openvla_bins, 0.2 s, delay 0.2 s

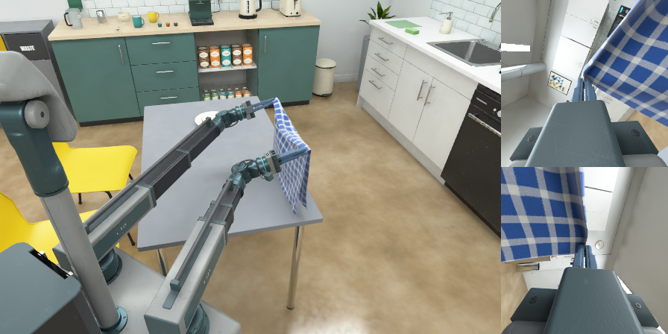R 191 -58 1280, 94 -34 -1, -28 -74 -61, 2. L 101 -302 1609, 94 -34 -1, 34 92 19, 2. Camera 1763, 0 -80 -59

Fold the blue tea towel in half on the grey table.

117 144 137 124 116 144 7 117 144 137 139 111 144 0
